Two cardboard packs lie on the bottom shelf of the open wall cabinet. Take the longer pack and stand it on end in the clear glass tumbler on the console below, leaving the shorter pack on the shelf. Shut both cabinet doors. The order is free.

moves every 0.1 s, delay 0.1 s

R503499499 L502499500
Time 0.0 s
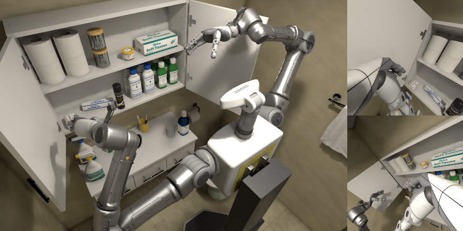C543 R526600452447545428423511563104t509490633i525612635m507613635r489613631e652612495 L419647402490556582599510505104t509510633i525388635m507387635r489387631e443696313

L500505503500503502500t501496501i500504501m500504500r500504500
L495515509499507504500t501493501i500507501m500507500r500507500
R501500500 L491523516499510506500t502491500i500510500m500510500r500510500
R501500500 L488529522498513508500t502490500i500510500m500510500r500510500
L487532527497514509500t501496500i500503500m500501500r500505500
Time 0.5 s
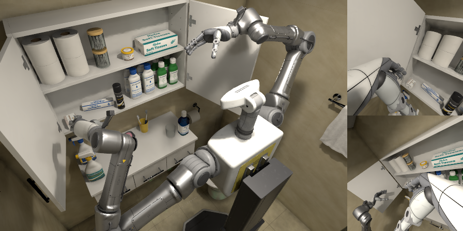C543 R527600452447545428423511563104t509490633i525612635m507613635r489613631e652611495 L416655408496557582598517493088t510501634i525398636m506396635r489396631e444702313

L487533530497514510500t500489501i500505501m500505500r500505500
L489532534497514511500t500499500i500500499m500502500r500502500
L489531537496514511500t500498499i500502499m500505500r500504500
L489529540494514512500t500501499i500502499m500503500
L490526542494512512500t500490500i500506501m500504500
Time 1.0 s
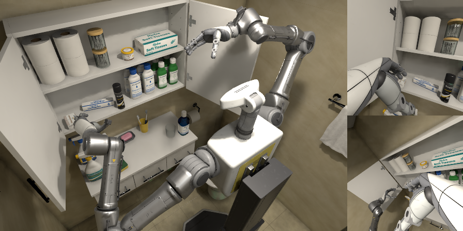C543 R527600452447545428423511563104t509490633i525612635m507613635r489613631e652612495 L409673426506564576588533465076t511494634i525402635m506402635r489403631e444712316

L491524545494511512500t501476498i499513500m500508499
L492522547493510513500t500502500i500499500m500501500
L493519549492509513500i500496500m500498500
L494517550492509513500
L495515550491509513500t499505500i500498500
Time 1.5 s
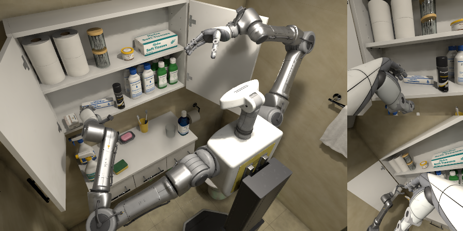C543 R526600452447545428423511563104t509490633i525612635m507613635r489613631e652612495 L403686452505576564569544443070t512491634i525405636m506405635r489404631e436703325

L496513550491508513500
L497510549491507513500
L498509549490507513500
L499507550489507513500
L501505549489506513500
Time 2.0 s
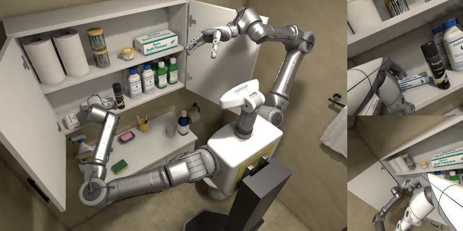C543 R526600452447545428423511563104t509490633i525612635m507613635r489613631e652611495 L400694478494587548548545425074t511494634i525404636m506405635r489404631e426694349

L503503546489505513500
L505502541489505512500
L505500534491504510500
L504499526493503508500
L502499515496502505500
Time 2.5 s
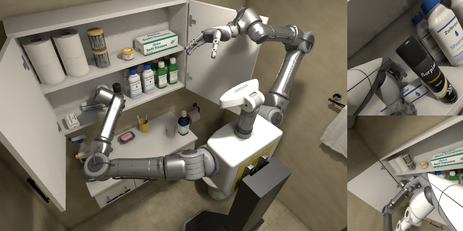C543 R527600452447545428423511563104t509490633i525612635m507613635r489613631e652611495 L400697500480593531532536412074t511494634i525404636m506405635r489404631e422694378

L501498505
hold
hold
hold
L502499500
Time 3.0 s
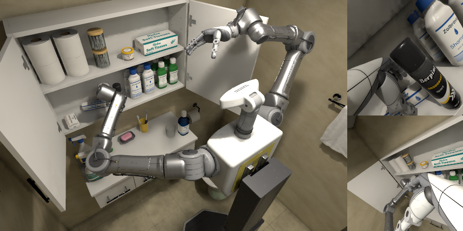C543 R527600452447545428423511563104t509490633i525612635m507613635r489613631e652611495 L400697503477593529529535411074t511494634i525404636m506405635r489404631e422694384

hold
L503498500
hold
hold
L501500499i500499500
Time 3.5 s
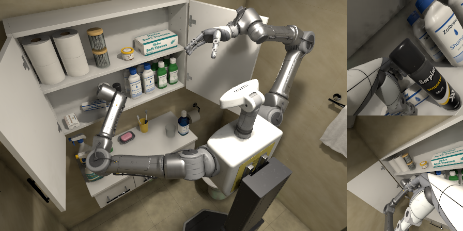C543 R527600452447545428423511563104t509490633i525612635m507613635r489613631e652611495 L401697503477593530530535411074t511494634i525404636m506405635r489404631e422694384

L498508504t501497500i500502500m500504500r500504500
L494517508t501496500i500504500m500505500r500505500
L494521508t501496500m500505500r500505500
L497520505t501496500i500504500m500505500r500505500
L499516501t501496500i500504500m500505500r500505500
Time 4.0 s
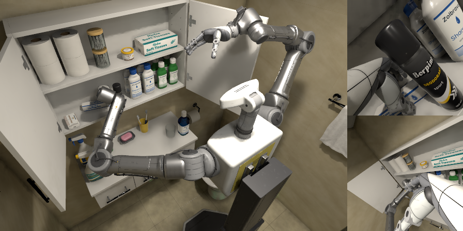C543 R527600452447545428423511563104t509490633i525612635m507613635r489613631e652611495 L398705506478593529530535411065t512490634i525408636m506410635r489409631e423697386

L501510499t501496500i500504500m500505500r500505500
L502505499t501496500i500504500m500505500r500505500
Lt501496500i500505500m500505500r500505500
L501504502500501500500t501496500i500505500m500505500r500505500
L501504502t501496500i500505499m500505500r500505500
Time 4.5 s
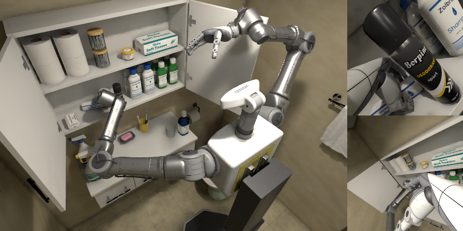C543 R527600451447545428423511563104t509490633i525612635m507613635r489613631e652611495 L398708506477593529529535411051t513484634i525415636m506418635r489417631e423700386

Li500506499m500505500r500499500
Lt501496501i500505500m500505500r500498500
Lt500501500m501500500
Li500504501m500499500
L501503501t500502500i500505500
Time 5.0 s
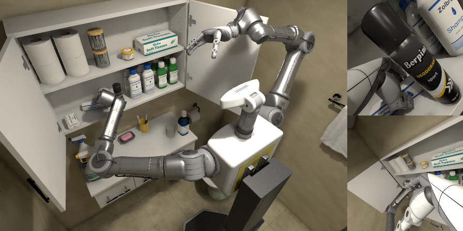C543 R527600452447545428423511563104t509490633i525612635m507613635r489613631e652612495 L398708506477593529529535411043t513481634i525422635m507421636r489417631e423700386

Li500502500
Lt501490499i500504498m500503499r500501500
Lt502480497i499509497m500506498r500503500
Lt502472494i499514496m500508497r500504499
Lt502475495m500507498r500504499
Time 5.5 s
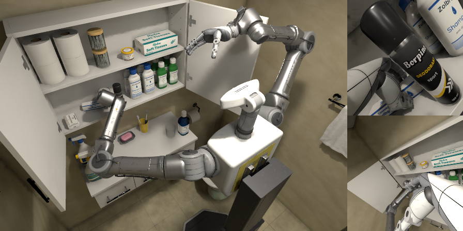C543 R527600452447545428423511563104t509490633i525612635m507613635r489613631e652612495 L398708506477593529529535411040t514479633i525424635m507422635r489419631e423700386

Lt502476494m500508498
Lt502476494
L501500500t502476494i499514497
L502492496501499501500t501476494
L502481491502498502500t501476494
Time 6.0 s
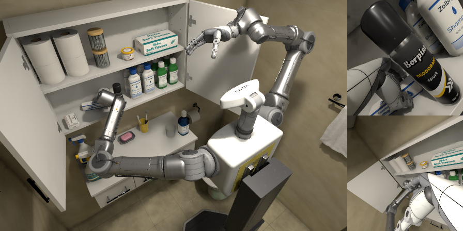C543 R527600452447545428423511563104t509490633i525612635m507613635r489613631e652611495 L398708506477593529529535411039t514478634i525424635m507423635r489420631e423700386

L501471481504496503500t502475494
L501466471505494504500t502475494
L500464463507493505500t502475494
L499465457508491506500t502475494
L499468455508490507500t502475494
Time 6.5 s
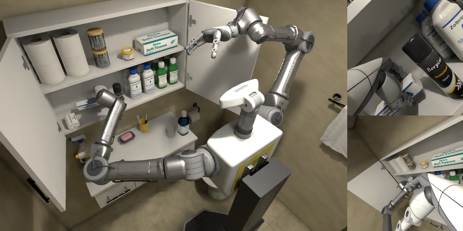C543 R527600452447545428423511563104t509490633i525612635m507613635r489613631e652611495 L396692493468588535535546418038t514478634i525425635m507423635r489420631e422696375

L501471455509490506500t501475494
L511478459511490502500t501475494
L523488465513491497500t501475494
L533501478513494492500t501475494e506512479
L540512491512497488500t501475494
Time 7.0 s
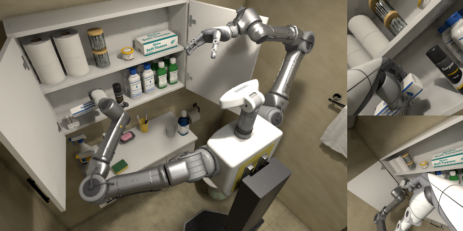C543 R526600452447545428423511563104t509490633i525612635m507613635r489613631e652612495 L402681471459578546547562437038t514478634i525425635m507423635r489420631e425694353

L543519502511500485500t501475494
L543524509510501484500t501475494
L543526512509503484500t501475494
L543527514508504484500t501475494
L543528515508504484500t501475494e508540521
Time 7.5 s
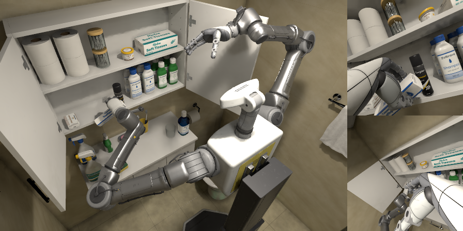C543 R526600452447545428423511563104t509490633i525612635m507613635r489613631e652611495 L425693475482576562564557449038t514478634i525425635m507423635r489420631e427711355

L542528517508504484500t501475494e511542522
L541528518508504485500t501475494e515544523
L541529520508505485500t501475494
L539530522508505484500t501475494
L538529523508504484500t501475494
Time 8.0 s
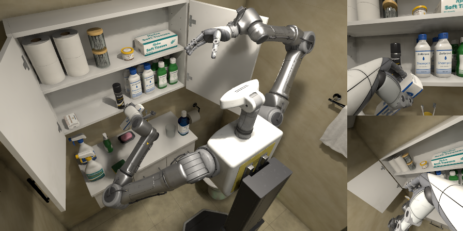C543 R527600452447545428423511563104t509490633i525612635m507613635r489613631e652611495 L448709485509567574575544451038t514478634i525425635m507423635r489420631e435735366

L538530524508503484500t501475494i498513497
L537529525508503484500t501475494e537542520
L536529526507504485500t501475494e538538518
L535529527508504485500t501475494e543537518
L533529529508503484500t501475494e546535517
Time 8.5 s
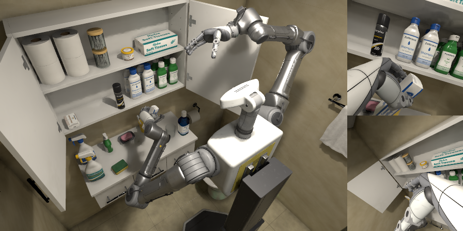C543 R527600452447545428423511563104t509490633i525612635m507613635r489613631e652611495 L469725500532550581583527451038t514478634i525425635m507423635r489420631e454760378

L532529531507503484500t501475494e548530518
L531529532507503485500t501475494e549526518
L530528532507502485500t501475494e549522518
L527526531507502486500t501475494e545517518
L523524529506501487500t501475494e535511516
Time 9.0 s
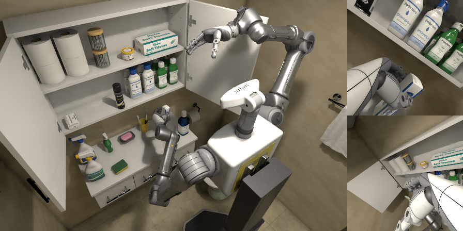C543 R527600452447545428423511563104t509490633i525612635m507613635r489613631e652611495 L486740518548527584585508449038t514478634i524425635m507423635r489420631e480776387

L518519523504501489500t501475494e519504513
L512513517503501492500t501475494e509501510
L506507508502500496500t501475494e504500506
Lt501475494
L499499498t501475494
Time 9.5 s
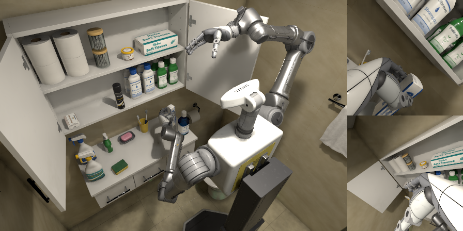C543 R527600452447545428423511563104t509490633i525612635m507613635r489613631e652612495 L494748528552514584585499447038t514478634i524425635m507423635r489420631e491779393

Lt501475494
Lt501475494
Lt500475494m499507499
L499498498t500475494
L498498497t500475494
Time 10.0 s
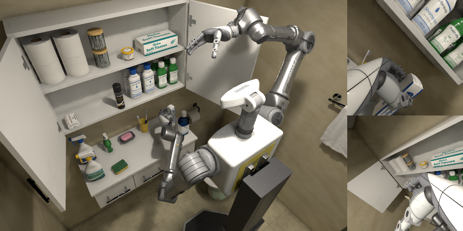C543 R527600452447545428423511563104t509490633i525612635m507613635r489613631e652611495 L494748528552514584585499448038t514478634i524425635m506423635r489420631e491779393

Lt500475493m500507498
L499499498t500475493
Lt500475493
Lt500475493
L500500500499500501500t500475493
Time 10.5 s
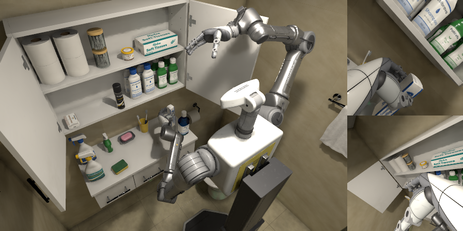C543 R527600452447545428423511563104t509490633i525612635m507613635r489613631e652611495 L493748528552514584585499448038t514478634i524425635m506423635r489420631e491779393

L499504503497501503500t500475494
L498510504495501504500t500475494
L498517502496500503500t500475494
L499524500498500501500t500475493
L500528499t500475493
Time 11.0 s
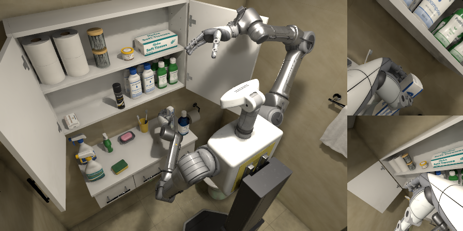C543 R527600452447545428423511563104t509490633i525612635m507613635r489613631e652611495 L493754530552522583585500447038t514478634i524425635m506423635r489420631e488778394

L501529499t499475493
L501527498t499475493e510504495
L500524498t499475493
L499520499t499475493
L500516499t499475493
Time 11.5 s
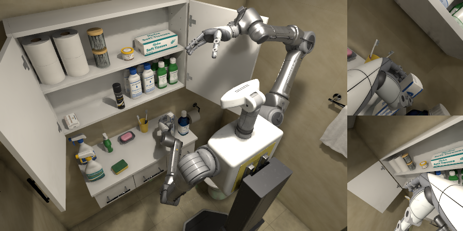C543 R527600452447545428423511563104t509490633i525612635m507613635r489613631e652611495 L493769530552522583585500447038t514478634i524425635m506423635r489420631e494780390

L500512498t499475493
L500508498t499475493
Lt499475493
Lt499475493r501502500
Lt499475493
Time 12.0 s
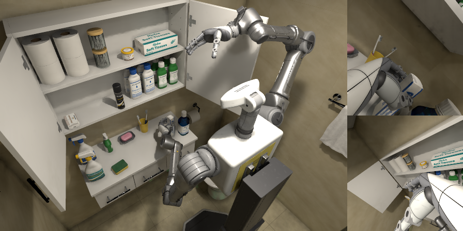C543 R527600452447545428423511563104t509490633i525612635m507613635r489613631e652611495 L493774530552522583585500447038t514478634i524425635m506423635r489420631e498781389

Lt499475493
L500499499t499484496i499509498m500505499r500501500
L500500499t500496500i500502500m500501500
L500501498t500501500i500499500m500499500r500499500
hold
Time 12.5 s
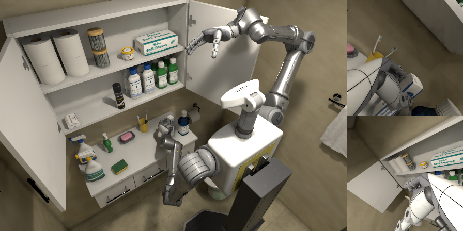C543 R527600452447545428423511563104t509490633i525612635m507613635r489613631e652611495 L493775530552522583585500447040t514480634i524424635m506423636r489420631e498781389

Li500499500m500499500r500498500
Lt500500499i500499500m500499500r500498500
L498498498t500503500i500496500m500496500r500496500
L493497493t499506500i500491500m500493500r500493500
L487496486t499509500i500489500m500490500r499490500
